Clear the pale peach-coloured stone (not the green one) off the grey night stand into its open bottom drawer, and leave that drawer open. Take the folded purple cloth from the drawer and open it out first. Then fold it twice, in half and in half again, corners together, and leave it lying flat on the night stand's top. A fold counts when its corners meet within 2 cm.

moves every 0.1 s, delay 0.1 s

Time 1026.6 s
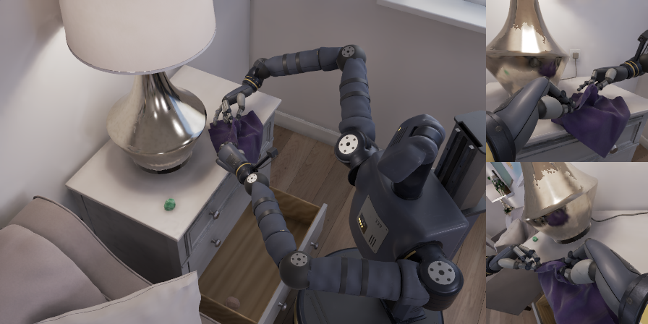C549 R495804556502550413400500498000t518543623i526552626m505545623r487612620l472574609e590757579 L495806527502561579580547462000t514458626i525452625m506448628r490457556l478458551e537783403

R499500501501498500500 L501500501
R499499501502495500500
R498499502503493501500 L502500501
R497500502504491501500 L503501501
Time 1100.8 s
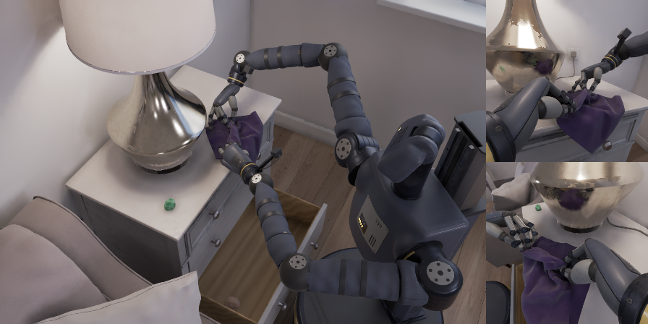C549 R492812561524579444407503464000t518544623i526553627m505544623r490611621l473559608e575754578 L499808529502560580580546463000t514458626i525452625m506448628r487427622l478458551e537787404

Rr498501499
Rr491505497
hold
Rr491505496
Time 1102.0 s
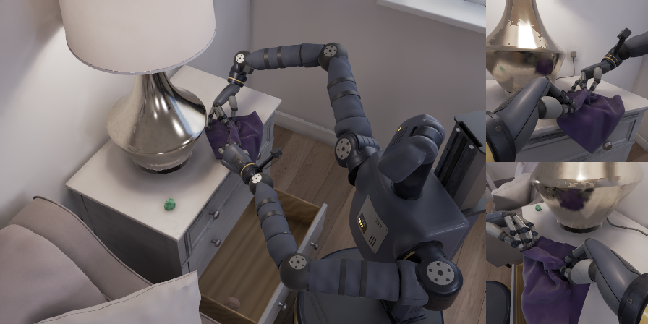C549 R492812561524579444407503464000t518544623i526553627m505544623r490613621l473559608e575754578 L499808529502560580580546463000t514458626i525452625m506448628r487427622l478458551e537787404

Rr499498500
Rr495503498
Rr493506497
Rr491506496
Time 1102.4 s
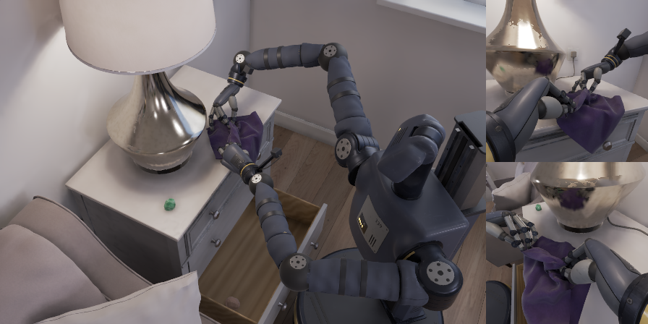C549 R492812561525579444407504464000t518544623i526553627m505544623r490610621l473559608e575754578 L499808529502560580580546463000t514458626i525452625m506448628r487427622l478458551e537787404

Rr491506496
Rr491504497
R500501500500500499500r494501500
Rr498497503
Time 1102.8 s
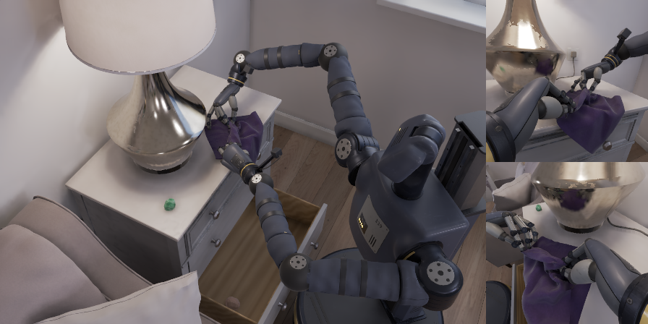C549 R492812561524579444407503464000t518544623i526553627m505544623r483617617l473559608e575754578 L499808529502560580580547463000t514458626i525452625m506448628r487427622l478458551e537787404

Rr502495504
Rr506495504
Rr508492504
Rr508489504
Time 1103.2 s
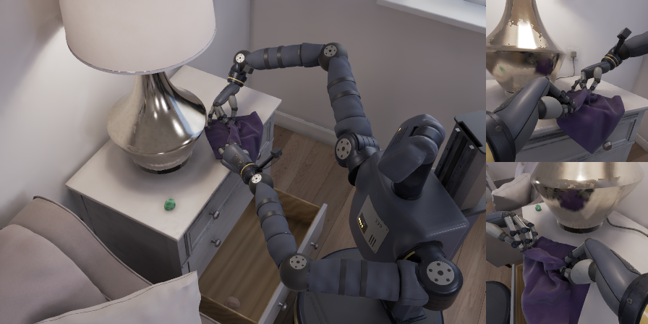C549 R492812561524579444407503464000t518544623i526553627m505544623r487614620l473559608e575754578 L499808529502560580580546463000t514458626i525452625m506448628r487427622l478458551e537787404

Rr504493502
Rr498501499
Rr491505497
Rr491505497
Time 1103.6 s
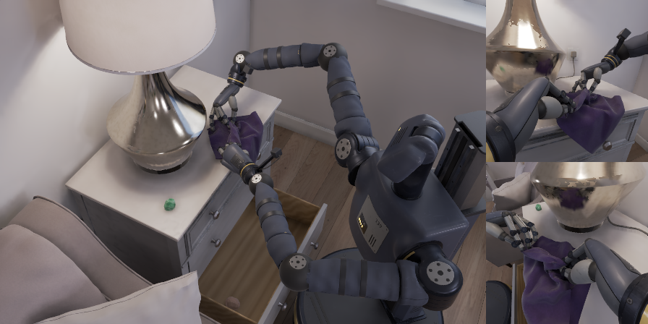C549 R492812561525579444407504464000t518544623i526553627m505544623r492609622l473559608e575754578 L499808529502560580580546463000t514458626i525452625m506448628r487427622l478458551e537787404

Rr491505496
Rr491506496
Rr492505497
Rr495501501
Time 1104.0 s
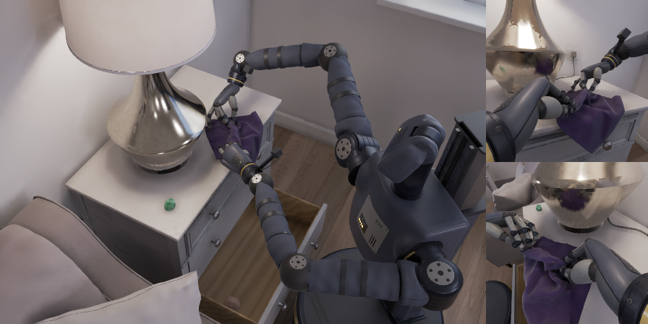C549 R492812561525579444407503464000t518544623i526553627m505544623r484616617l473559608e575754578 L499808529502560580580547463000t514458626i525452625m506448628r487427622l478458551e537787404

Rr500495504
Rr504495504
Rr507495504
Rr508493504
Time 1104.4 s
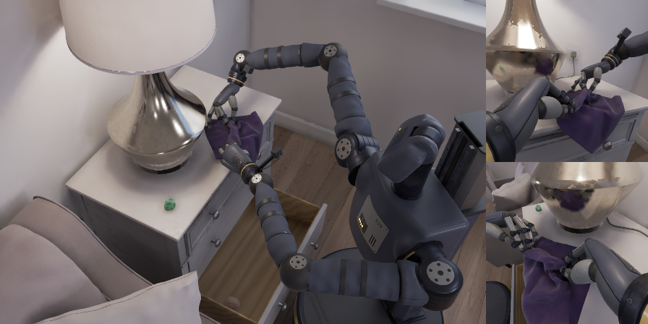C549 R492812561524579444407503464000t518544623i526553627m505544623r486615619l473559608e575754578 L499808529502560580580546463000t514458626i525452625m506448628r487427622l478458551e537787404

Rr506491503
Rr501496501
Rr496501498
Rr492505497
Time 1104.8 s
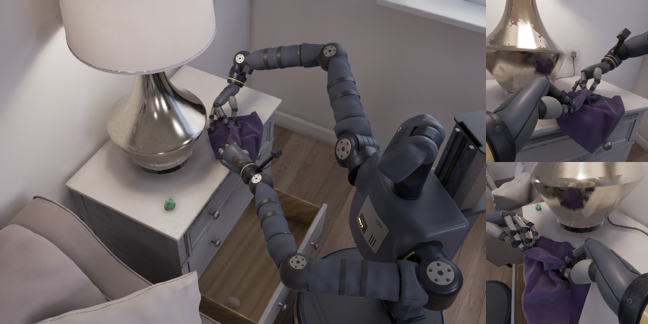C549 R492812561525579444407504464000t518544623i526553627m505544623r493608622l473559608e575754578 L499808529502560580580546463000t514458626i525452625m506448628r487427622l478458551e537787404

Rr491505497
Rr491507496
Rr491506496
Rr493505498
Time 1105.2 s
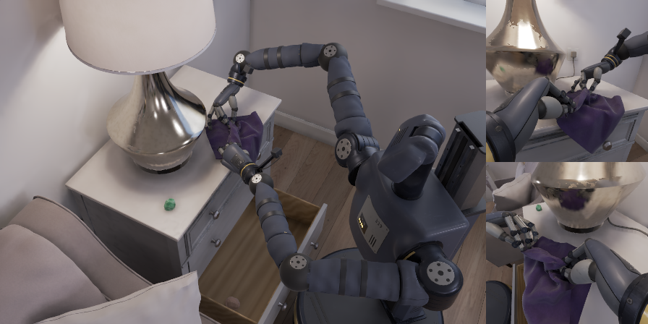C549 R492812561525579444407504464000t518544623i526553627m505544623r485615618l473559608e575754578 L499808529502560580580547463000t514458625i525452625m506448628r487427622l478458551e537787404

Rr497498502
Rr501495504
Rr505495504
Rr508494504
Rr508490504
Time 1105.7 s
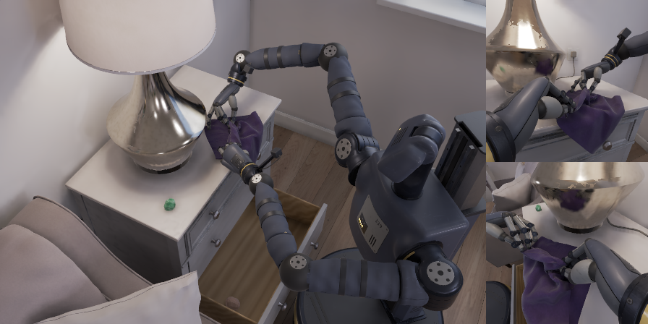C549 R492812561524579444407503464000t518544623i526553627m505544623r485616619l473559608e575754578 L499808529502560580580546463000t514458625i525452625m506448628r487427622l478458551e537787404

Rr505489503
Rr498498500
Rr493505497
Rr491507496
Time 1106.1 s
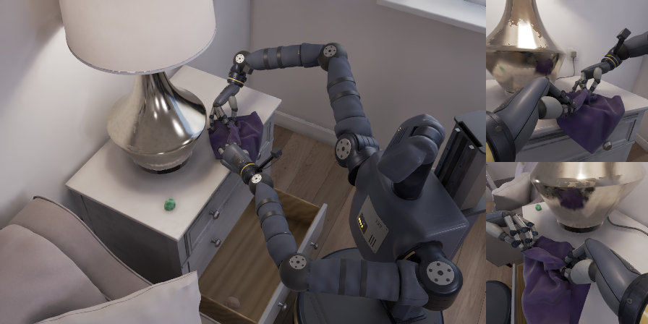C549 R492812561525579444407504464000t518544623i526553627m505544623r493607622l473559608e575754578 L499808529502560580580546463000t514458625i525452625m506448628r487427622l478458551e537787404

Rr491508496
Rr490508496
Rr492506498
Rr496499501
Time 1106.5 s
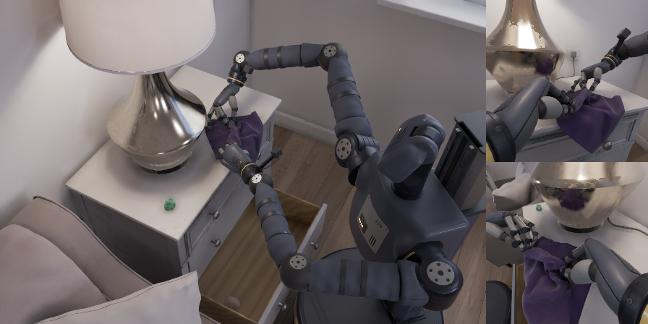C549 R492812561525579444407504464000t518544623i526553627m505544623r484617617l473559608e575754578 L499808529502560580580547463000t514458625i525452625m506448628r487427622l478458551e537787404

Rr501495504
Rr505494504
hold
hold
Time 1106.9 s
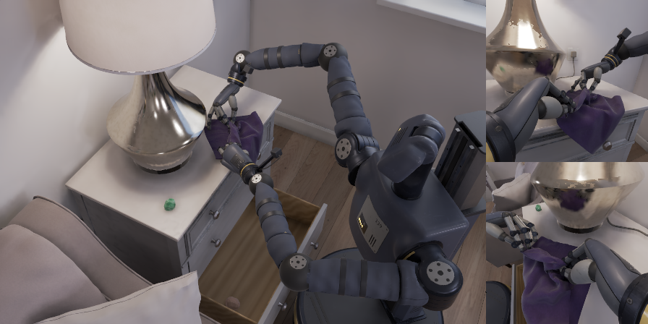C549 R492812561524579444407503464000t518544623i526553627m505544623r486616619l473559608e575754578 L499808529502560580580546463000t514458625i525452625m506448628r487427622l478458551e537787404

Rr501496502
Rr502496502
Rr502495502
Rr502496502
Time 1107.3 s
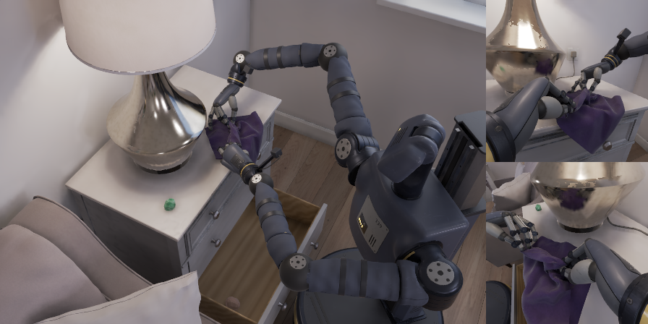C549 R492812561525579444407504464000t518544623i526553627m505544623r490613621l473559608e575754578 L499808529502560580580546463000t514458625i525452625m506448628r487427622l478458551e537787404

Rr502496502
Rr501496502
hold
hold
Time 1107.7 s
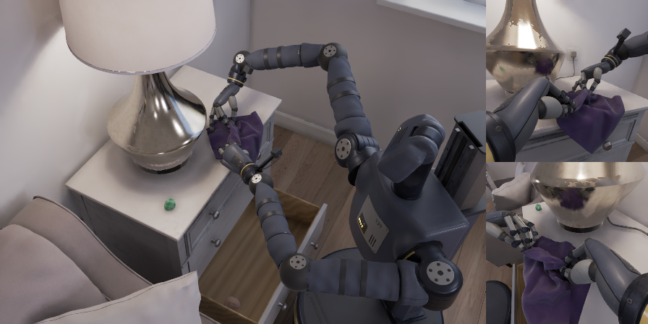C549 R492812561525579444407504464000t518544623i526553627m505544623r492610622l473559608e575754578 L499808529502560580580546463000t514458625i525452625m506448628r487427622l478458551e537787404

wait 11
R500499499502500498500
R499499499505500495500
R498499498506500494500
R498500498506500494500
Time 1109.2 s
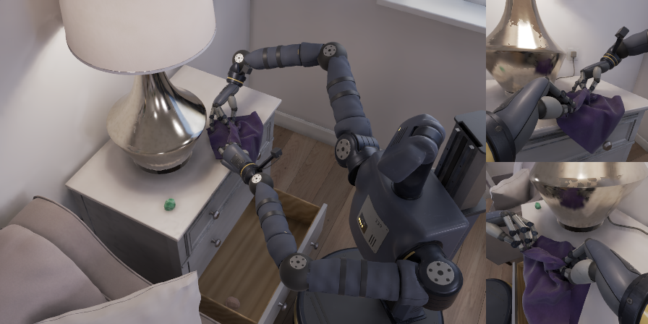C549 R492811561527580446407508464000t518544623i526553627m505544623r493610622l473559608e574752577 L499808529502560580580546463000t514458625i525452625m506448628r487427622l478458551e537787404

R500502496504504495500
R501503494502510497500
R502504492500513498500
R501503492500513499500
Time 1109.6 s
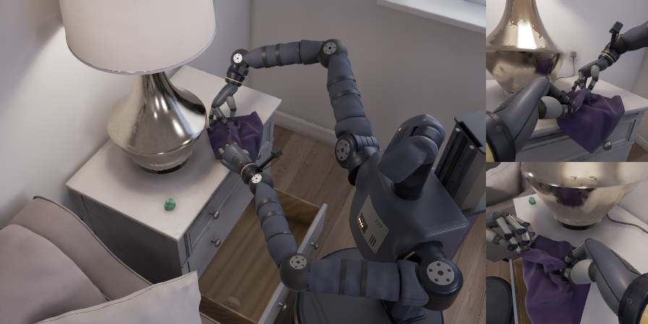C549 R492811559528582449405515472000t519544623i526553627m505544623r495609622l473559608e574748575 L499808529502560580580547463000t514458625i525452625m506448628r487427622l478458551e537787404

R501503493500513499500
R501503493500512498500
R500503496500508498500
R500503498
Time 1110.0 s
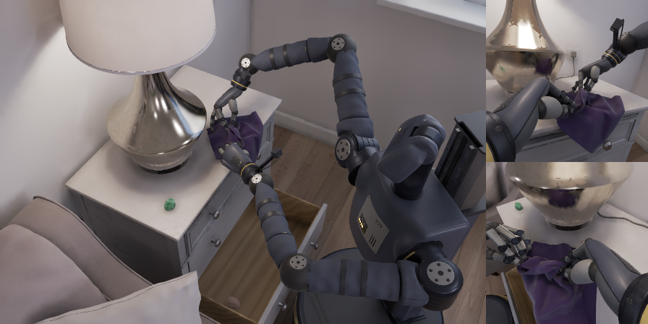C549 R491811556517582445402515491000t519544623i526553627m505544623r495609622l473559608e580742573 L499808529502560580580547463000t514458625i525452625m506448628r487427622l478458551e537787404

hold
hold
L497502499500499499500
L493503498500499497500
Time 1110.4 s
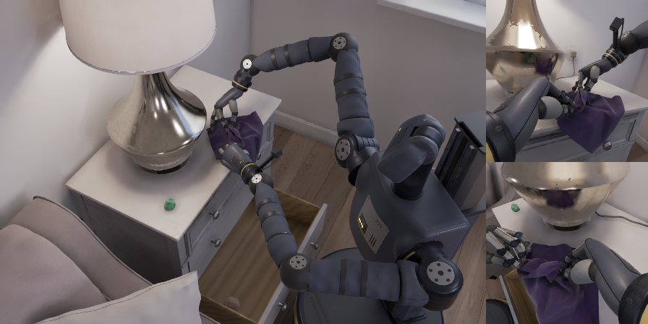C549 R491811556516582445401515493000t519544623i526553627m505544623r495609623l473559608e580741573 L499808529502560580580546463000t514458625i525452625m506448628r487427622l478458551e537787404

L492504497501499497500
L492504497501499497500
L492504497501499497500
L493504498501499497500
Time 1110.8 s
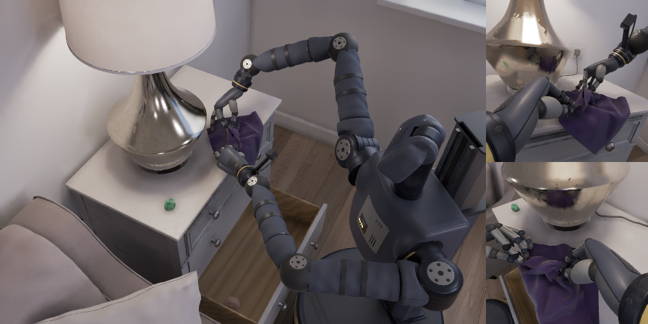C549 R491811556516582445401515493000t519544623i526553627m505544623r495609623l473559608e580741573 L495810527503559581583543465000t514458625i525452625m506448628r487427622l478458551e537788404

L495505498
L498506499
L499507500
L499506500
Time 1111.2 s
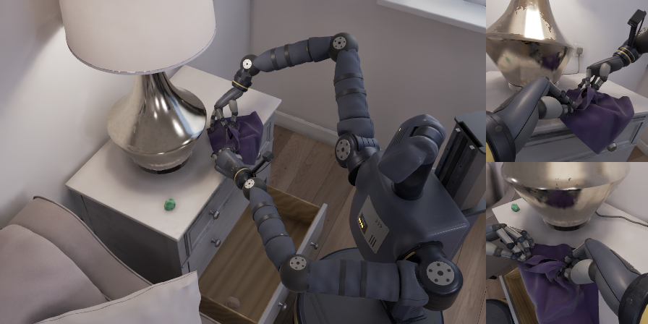C549 R491811556516582445401515493000t519544623i526553627m505544623r495609623l473559608e580741573 L494812527504558581584541466000t514458625i525452625m506448628r487427622l478458551e537789404

hold
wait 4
L500500499
hold
L500500500
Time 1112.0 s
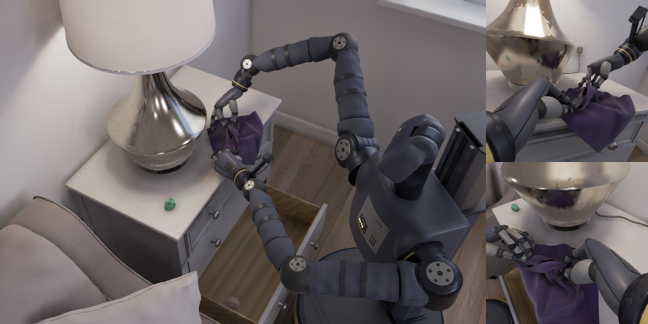C549 R491811556516582445401515493000t519544623i526553627m505544623r495609623l473559608e580741573 L494813527504558581584541466000t513458625i525452625m506448628r487427622l478458551e537790404

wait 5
L500501500
L500503500
L499504500
L499504500
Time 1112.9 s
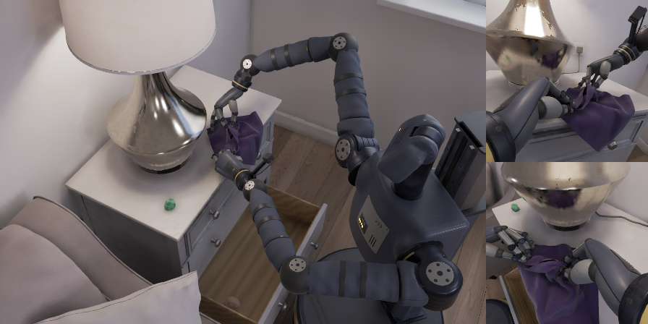C549 R491811556516582445401515493000t519544623i526553627m505544623r495609623l473559608e580741573 L494813527504558581584541466000t513458626i525452625m506448628r487427622l478458551e538791404

L500504500
hold
hold
L499504500
